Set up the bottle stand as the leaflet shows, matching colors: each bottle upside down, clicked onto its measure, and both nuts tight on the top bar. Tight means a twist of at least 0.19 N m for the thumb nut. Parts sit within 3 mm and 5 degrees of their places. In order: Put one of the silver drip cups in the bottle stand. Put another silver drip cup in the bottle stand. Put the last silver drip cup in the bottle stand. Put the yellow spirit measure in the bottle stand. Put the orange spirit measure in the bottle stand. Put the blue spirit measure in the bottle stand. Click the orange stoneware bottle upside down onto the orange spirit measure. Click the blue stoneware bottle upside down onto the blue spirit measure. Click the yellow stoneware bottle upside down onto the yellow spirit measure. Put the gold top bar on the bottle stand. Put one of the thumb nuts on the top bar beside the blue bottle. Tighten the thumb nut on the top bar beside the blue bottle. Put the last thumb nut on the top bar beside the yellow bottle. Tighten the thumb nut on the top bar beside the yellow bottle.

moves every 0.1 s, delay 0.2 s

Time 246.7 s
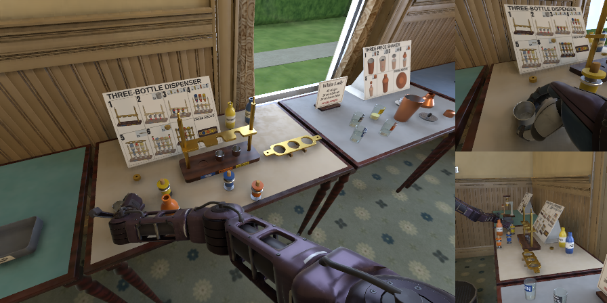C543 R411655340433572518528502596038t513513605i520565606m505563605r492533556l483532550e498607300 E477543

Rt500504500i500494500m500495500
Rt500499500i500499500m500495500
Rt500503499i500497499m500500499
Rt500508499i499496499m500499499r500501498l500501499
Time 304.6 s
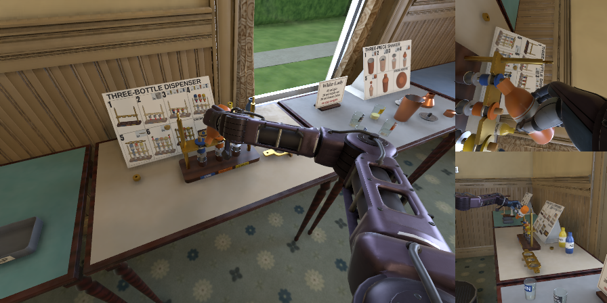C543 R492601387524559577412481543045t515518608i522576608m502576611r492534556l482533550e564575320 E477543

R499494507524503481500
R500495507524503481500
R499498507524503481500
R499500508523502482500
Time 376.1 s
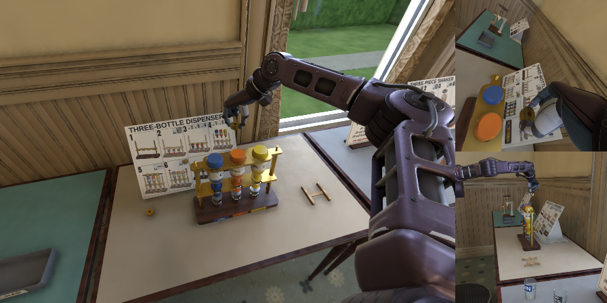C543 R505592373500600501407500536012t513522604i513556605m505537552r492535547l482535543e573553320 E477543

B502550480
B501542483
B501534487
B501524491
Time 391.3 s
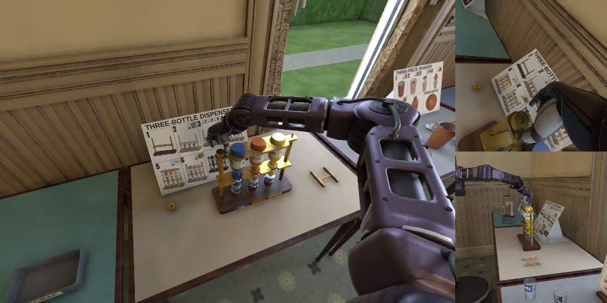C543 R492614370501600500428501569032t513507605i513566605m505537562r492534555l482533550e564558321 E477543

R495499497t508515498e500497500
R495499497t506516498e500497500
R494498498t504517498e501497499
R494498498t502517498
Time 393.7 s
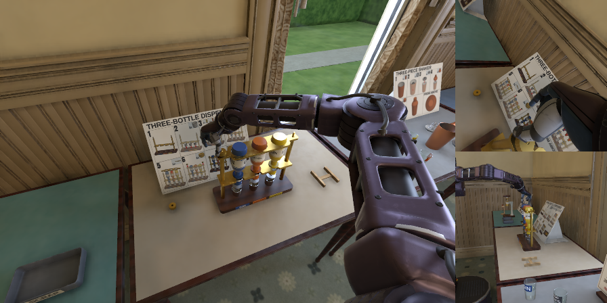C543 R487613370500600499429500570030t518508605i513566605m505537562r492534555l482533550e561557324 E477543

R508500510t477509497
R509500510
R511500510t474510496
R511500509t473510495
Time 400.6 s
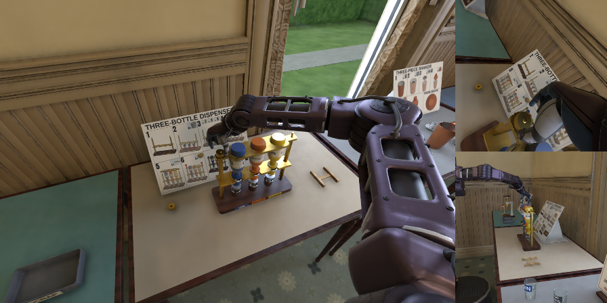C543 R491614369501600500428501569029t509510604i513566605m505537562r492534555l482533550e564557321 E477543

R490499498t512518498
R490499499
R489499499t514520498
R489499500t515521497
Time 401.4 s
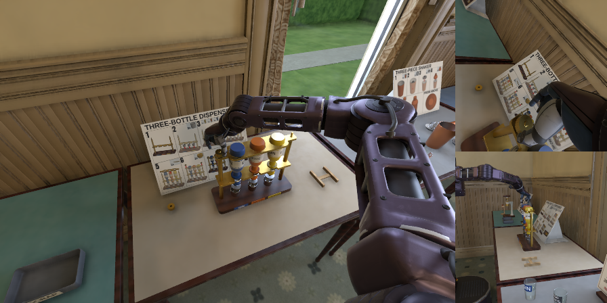C543 R489614368501600500428501569034t508505604i513566605m505537562r492534555l482533550e562557322 E477543

R487498503t516530495
R487499504t516532495
R494501507t505523494
R501501505t492492502
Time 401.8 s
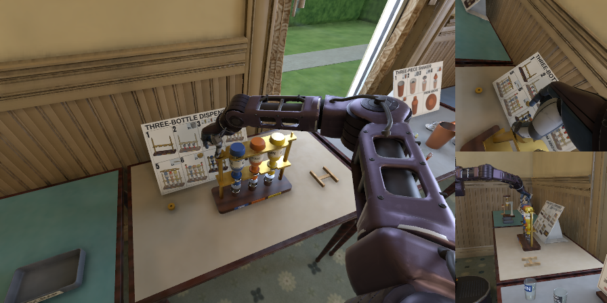C543 R487613369500600500428500569016t524523603i513566605m505537562r492534555l482533550e561557323 E477543

R503499503t488481504
R502498502t488481504
R500499502t493488502
R503500502t492488501
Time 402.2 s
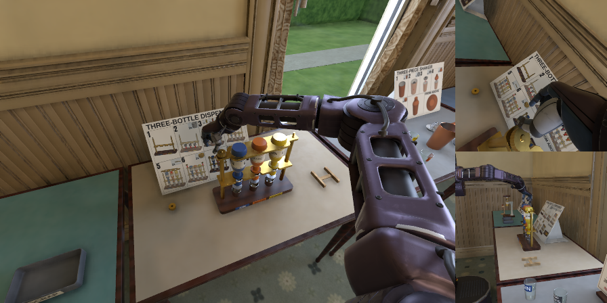C543 R487614371500600500428500569016t519523603i513566605m505537562r492534555l482533550e560557322 E477543

R506500502t491488501
R508500502t490487500
R508501502t488486500
R509502501t487484500
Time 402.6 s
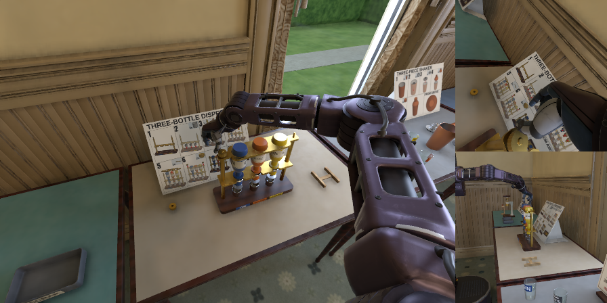C543 R488613372500600500428500570019t519519604i513566605m505537562r492534555l482533550e561557323 E477543

R509502500t485482500
R510503499t484481499
R511503498t483479499
R512503498t482477498
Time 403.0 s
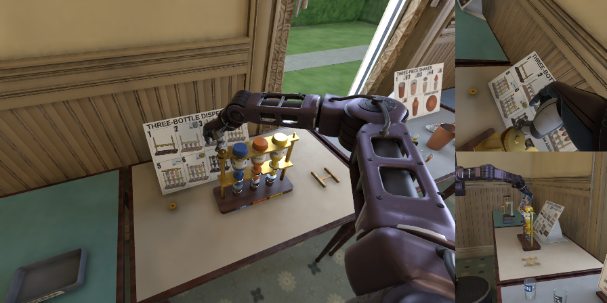C543 R489613373500600500429500570018t518520604i513566605m505537562r492534555l482533550e562557322 E477543

R512504498t481474498
R513504497t481471497
R513505496t480469497
R513505496t480466496
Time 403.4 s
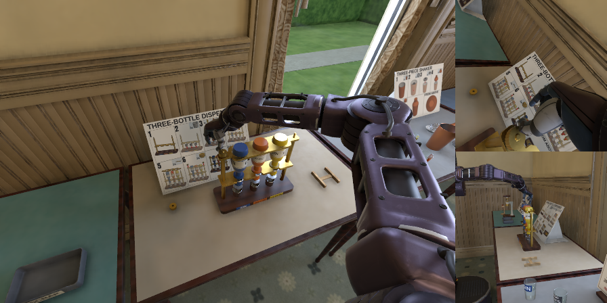C543 R490612372499600500428500570016t516523603i513566605m505537562r492534555l482533550e564557322 E477543

R513505496t481463495
R514505495t481463495
R514505495t482464495
R513506494t482465495
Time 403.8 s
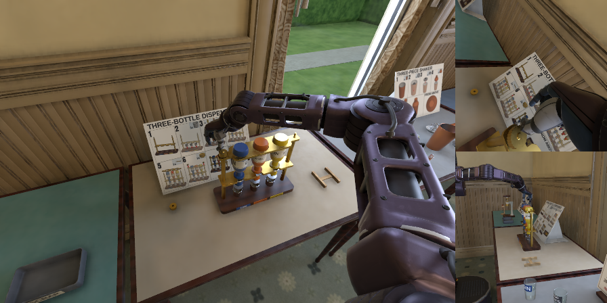C543 R490612371499600500428499570013t513525603i513566605m505537562r492534555l482533550e565557321 E477543

R513506494t484466496
R513505495t486467496
R512505495t488467497
R511505494t490467498
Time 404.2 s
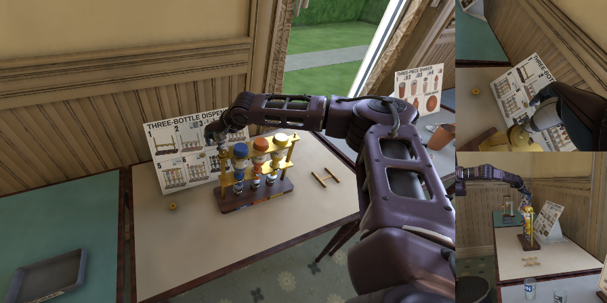C543 R490612369499600500428499569010t509529602i513566605m505537562r492534555l482533550e566557321 E477543

R512505491t492467500e506497497
R514505489t494468500e509499496
R516504487t496467501e511500495
R516501486500500499500t497465503
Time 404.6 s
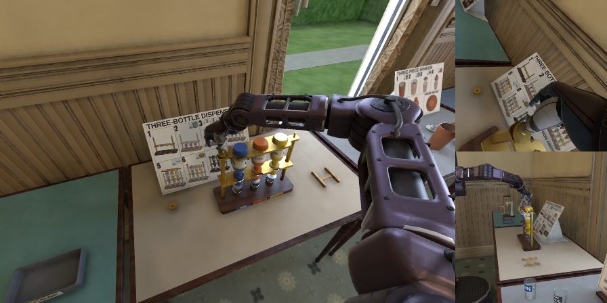C543 R491612368499600501428499569005t508533599i513566605m505537562r492534555l482533550e566556320 E477543

R514493487504497498500t498463504
R512487488509494497500
R511487487517489495500t497459506
R508497489522485494500t500476502
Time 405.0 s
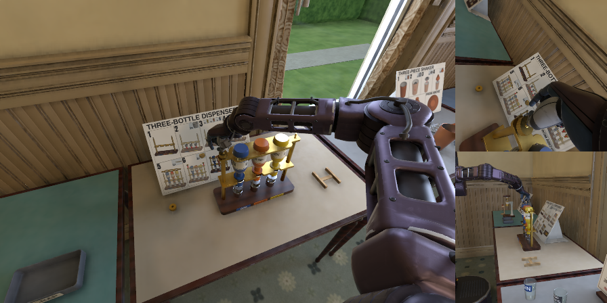C544 R493612364501600504426498567003t509536597i513566605m505537562r492534555l482533550e570556317 E477543

R500503497524482494500t504502502
R497503498524482494500t505509503
R499502496524481494500t504509502
R501501494524481494500t503505501
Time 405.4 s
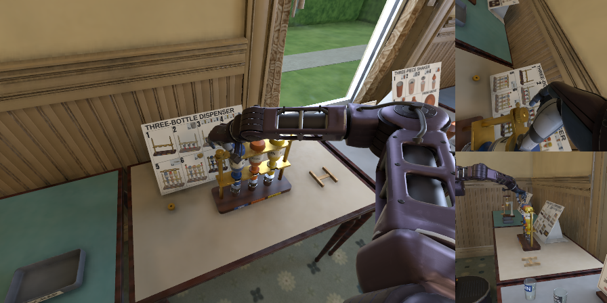C543 R494610365504594534413486547034t509505603i513566605m505537562r492534555l482533550e573557317 E477543

R502501495523480494500
R501501496521478494500
R501502497520477493500
R501501497519476493500
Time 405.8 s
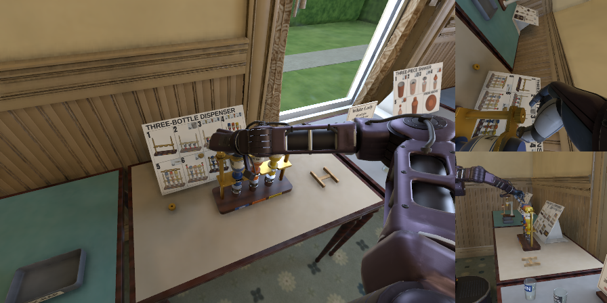C543 R494610364498578563403483517027t512511604i513566605m505537562r492534555l482533550e577561314 E477543

R502500498517477493500
R502502499514480493500
R501510501509487495500
R500514502
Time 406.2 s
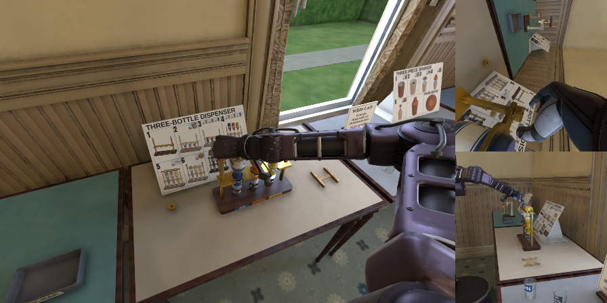C543 R494610364481561577402493482027t513512604i513566605m505537562r492534555l482533550e581561311 E477543

R499511502501498499500
hold
hold
hold
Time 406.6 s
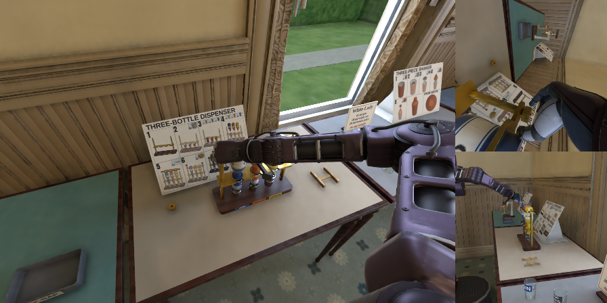C543 R494614365476557579404498473027t512512604i513566605m505537562r492534555l482533550e581562311 E477543

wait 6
R499500500
hold
Rt501499500
hold
hold
Rt500504500i500495500
Rt500505500
hold
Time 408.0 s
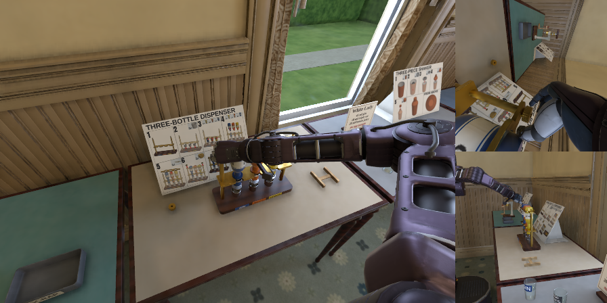C543 R494614365477557579404498473026t513513604i513566605m505537562r492534555l482533550e581562312 E477543

Rt500504500i500496500
Rt500504500i500496500
Ri500496500
Rt500504500i500496500
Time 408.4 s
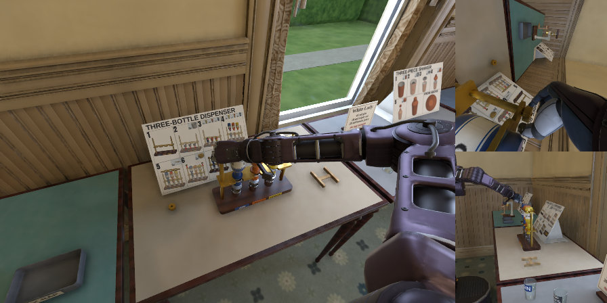C543 R494614365477557579404498473018t513518604i513560605m505537562r492534555l482533550e581562312 E477543

Rt500504500i500501500
Rt500504500
Rt500502499i500496499
Rt502519493i503478493m500500498r500500499l500500499
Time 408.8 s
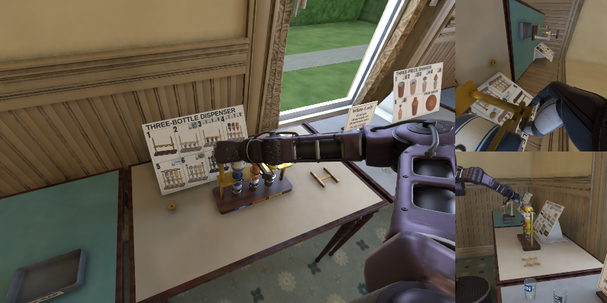C543 R494614365477557579404498473014t513522605i513559605m505537562r492534555l482533550e581562312 E477543

Rt503529488i505469487m500500497r500500497l500500498
Rt503525490i504474490l501500498
Rt503528488i504471488m500500497l501500498
Rt504529487i506471487r500500498l501500498
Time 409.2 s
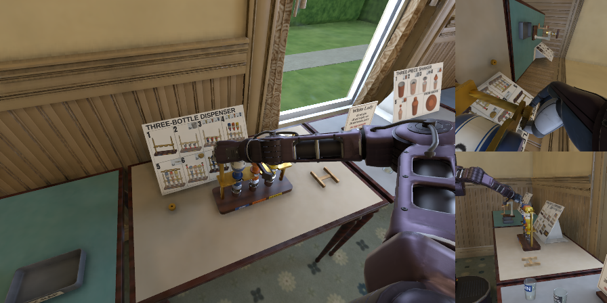C543 R494614365477557579404498473010t513524604i513556605m505537560r492534553l482533549e581562311 E477543

Rt504532485i506468485m500500497r500500498l500500498
Rt505535482i506464481r500500498l500500498
Rt506539477i508461476m500500497r500500498l500500498
R499499497500506500500i508461476r500500498
R498499497500513500500m500500498r500501498l500500498
R497499497500518500500m500501498
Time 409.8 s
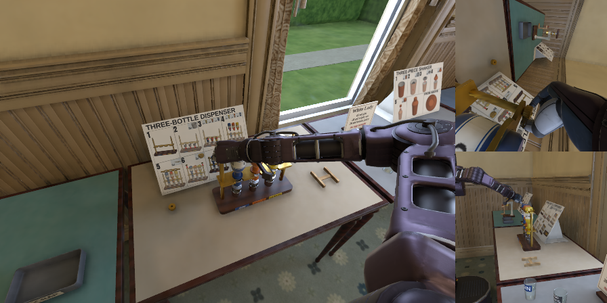C543 R494614366477557579404498473009t513525603i513557605m505537555r492534550l482533545e581562311 E477543

R497499497500519500500e493512504
R497499497500519500500
R497498497500520500500r500501499l500501500
R497498497500520500500
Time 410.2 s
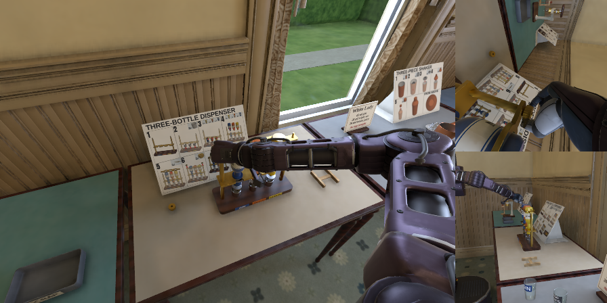C543 R494614365496558582400498497009t511525604i513556604m505538553r492535548l482533544e579567312 E477543

R497499497501520500500
R497499497501520499500
R495498494500520500500
R493498491500519500500t508533480i508464478l500501499e475505512
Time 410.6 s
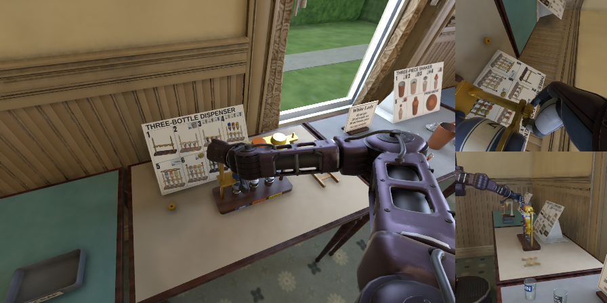C543 R495614366518557580403497524005t510528603i513554604m505538553r492536547l482534543e573570315 E477543

R491497488500518500500t507528483i507468480e473503512
R490497487500513499500
hold
hold
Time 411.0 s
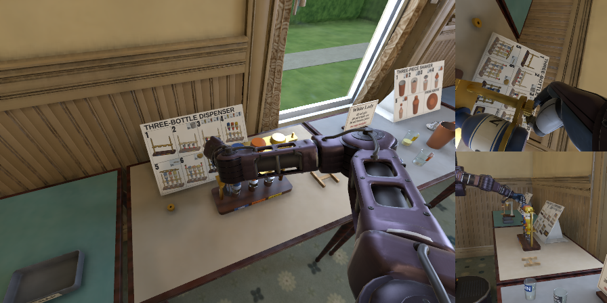C543 R495614366538557573413497548000t508535600i514547602m505538553r492536547l482535543e564572318 E477543

Rt509515490
Rt509517489i508467476
Rt509516491i507468478
Rt507503500i504480489m500499503r500499501l501499502
Rt504481507i500503500m500498506r500499503l501498505
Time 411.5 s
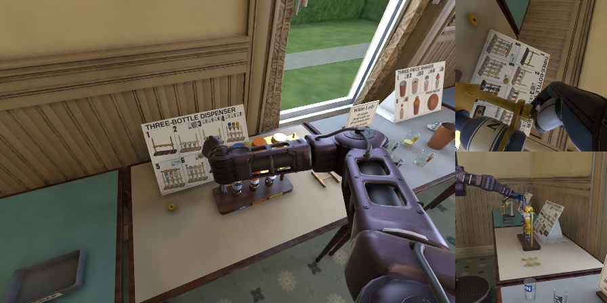C544 R495614366541557571414497551000t507547595i514546603m505538552r492536547l482535543e562573319 E477543

Rt503469508i499516501m500498508r500499505l501498505
Rt503465508i498519502m500499504l500499505
Rt506461507i499514501m500500502
Rt509458506m500500503r500500502
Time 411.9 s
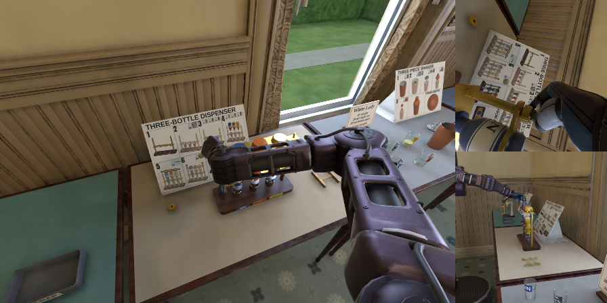C544 R494614366540557572414497551000t506544597i514550604m505537557r492535550l483533547e562572319 E477543

Rt511456505l500500501
Rt515476499r500500502
Rt503505500i500499500
Rt499515501
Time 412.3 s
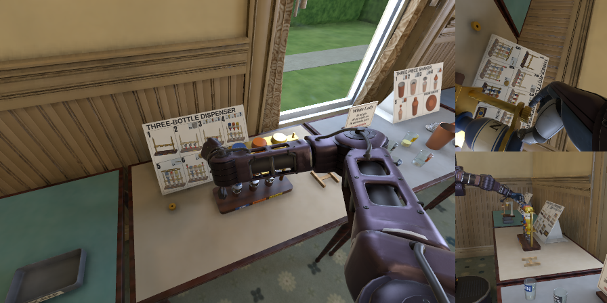C543 R494613365540557572414498550033t512504604i513564605m505536562r492534553l482533550e562573322 E477543

Rt496516501r500499501
Rt497509500
hold
hold
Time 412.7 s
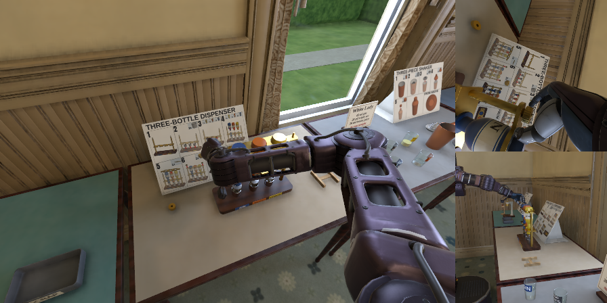C543 R494614365540557571414498550026t514511604i513563605m505536562r492534555l482533550e562573321 E477543

hold
hold
hold
R500499498500494500500
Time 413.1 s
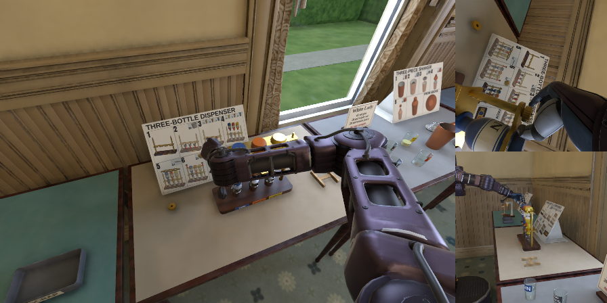C543 R494614365540557571414498550023t513515604i513563605m505536562r492533555l482533550e561573321 E477543

R501499498500487500500
R503499498500482500500
R503499497500480500500
R503499497500479500500
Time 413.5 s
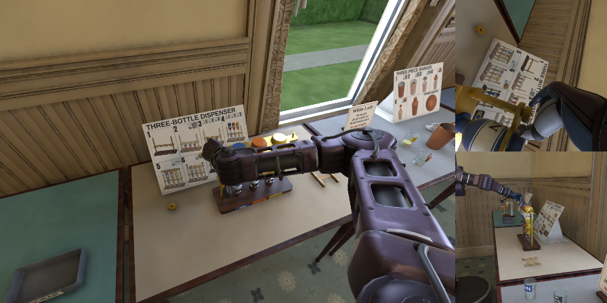C543 R494614365532557575409498541023t513515604i513563605m505536562r492533555l482533550e565572320 E477543

R502499498500479500500
R502499499500479500500
R502499499500479501500
R503500499500478500500
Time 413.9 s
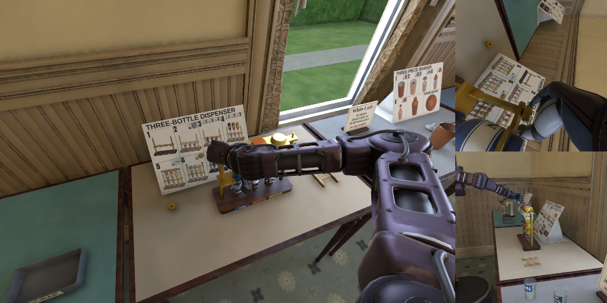C543 R494614365510557581401498513023t513515604i513563605m505536562r492533555l482533550e574570315 E477543

R503499500500479500500
R501499500500481500500
R500499499500485501500
R500499499500491500500
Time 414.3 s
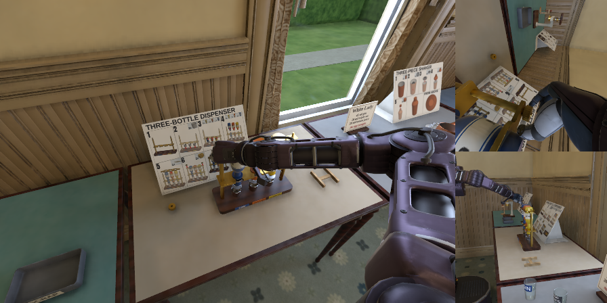C543 R495614365486557581401498484023t513515604i513563605m505536562r492533555l482533550e581566311 E477543

hold
hold
hold
Rt500503500i500496500
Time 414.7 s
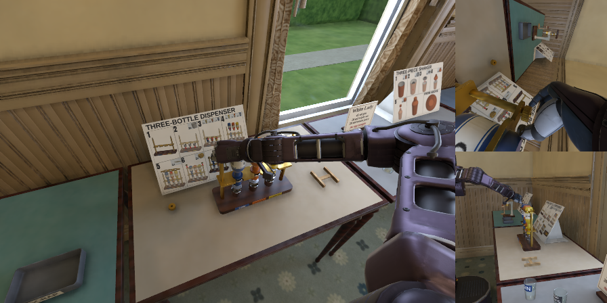C543 R495613365477557579404498473023t513515604i513563605m505536562r492533555l482533550e581562311 E477543

hold
Rt500504500i500496500
Rt500504500i500496500
Rt500504500i500501500
Rt500504500
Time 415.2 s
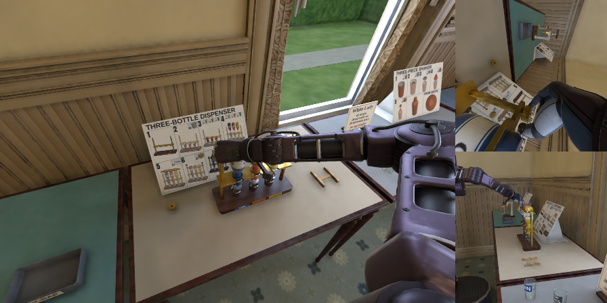C543 R495613365477557579404498473018t513518604i513560605m505536562r492533555l482533550e581562311 E477543

Rt500504500
Rt500504500
Rt500504500i500501500
Rt500499500
Rt501515495i502484496m500500499r500500499l500500499
Rt503531486i504468488m500500497r500500498l500500498
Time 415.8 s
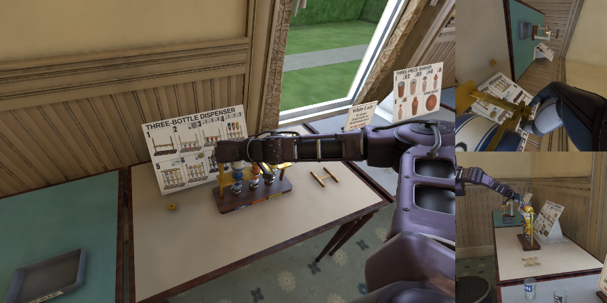C543 R495613365477557579404498473013t513524605i513561605m505536562r492533555l482533550e581562311 E477543

Rt506540476i507460478r500500497
Rm500500497l501500498
Rt506540476m500500497r500500498l501501498
Rr500500498
Rm500500497r500500498l500500498
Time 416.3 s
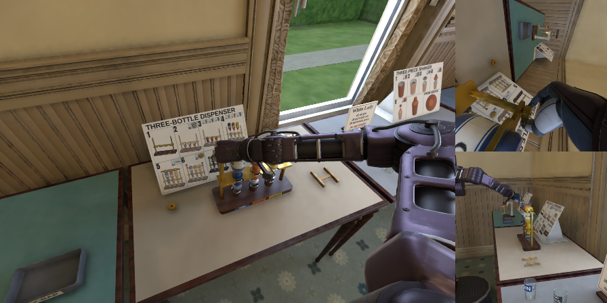C543 R495614365477557579404498473009t513526604i513558604m505536559r492533553l482533548e581562311 E477543

hold
Rm500500497r500500498l500500498
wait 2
Rm500501499r499501499l500501499
R498499498
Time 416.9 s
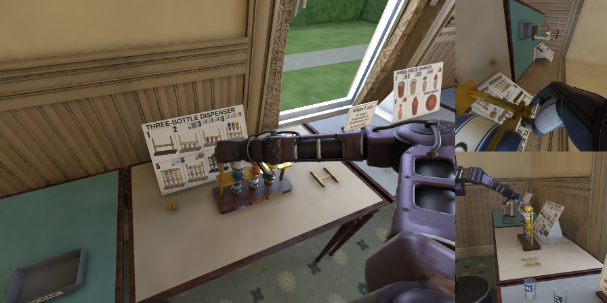C543 R495614365477557579404498473009t513526604i513558604m505537553r492534549l482534544e581562311 E477543

hold
Rm500501499r500501499l500501499
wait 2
R498499498500505500500
R497499498500511500500
R497499498500514500500
R497499498500513500500t507540475r500501499
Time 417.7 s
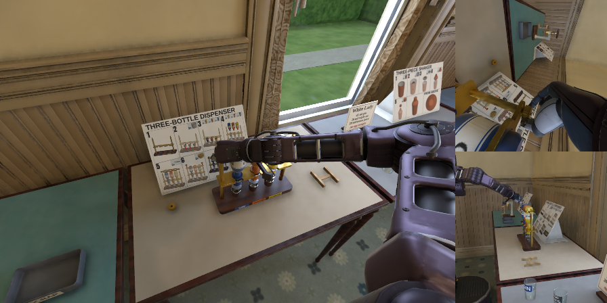C543 R494614365478557579403498475010t513526604i513558604m505538552r492535548l482535543e581563311 E477543

R497499498500509500500
hold
hold
hold
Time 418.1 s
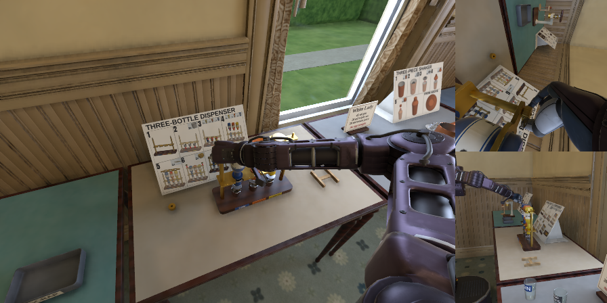C543 R494614365491558581400498491010t511525604i513557604m505538552r492536547l482535543e580567311 E477543

R498499499500508500500
R497499499500515500500t509541474i506463479e491505506
R496499499500518500500
R496499499501519500500
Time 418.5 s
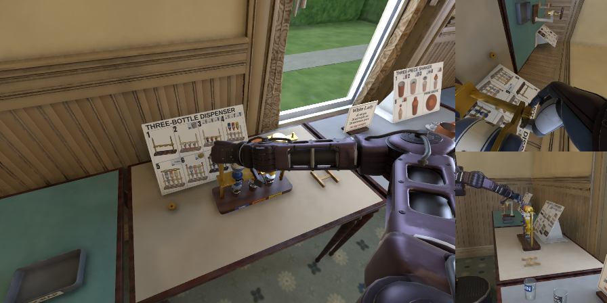C543 R494614365494558581400498494010t511525604i513557604m505538552r492536547l482535543e579568312 E477543

R497499501501519500500
R497499503500518500500
R497500504500518499500
R497500504501519499500
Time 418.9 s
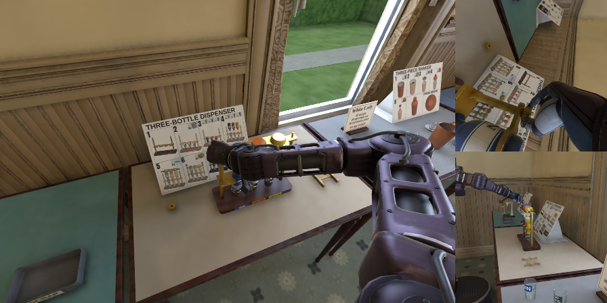C543 R494613364513558581402497518009t513526604i514556604m505538552r492536547l482535543e574571316 E477543

R498500505501519499500t507540475i505466481
R499500507501518500500t504537477i505465481
R500500508501512500500t501533479i505465480
hold
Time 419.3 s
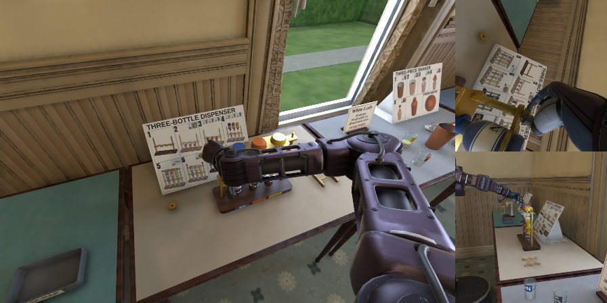C543 R494613364532558575409498541003t518531602i515555603m505538552r492536547l482535543e566574321 E477543

R504500507500503500500
Rt502535478
hold
hold
